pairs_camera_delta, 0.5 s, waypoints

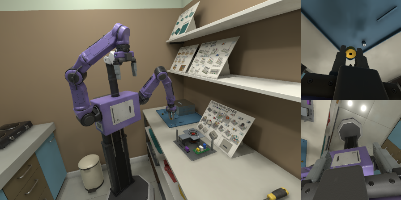R -126 -132 736, 9 95 30, -71 27 -65, 94. L 214 181 1375, 9 95 31, 83 11 -55, 23. Base. Camera 682, -8 -95 -30

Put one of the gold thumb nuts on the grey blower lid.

R: position x=+0 y=+0 z=+0 rotation rx=+0.0 ry=+0.0 rz=-0.1 | L: position x=+51 y=+7 z=-144 rotation rx=-3.9 ry=-43.2 rz=-13.6 grip=-6 | base forward=+0 left=+0 turn_left=+0.0
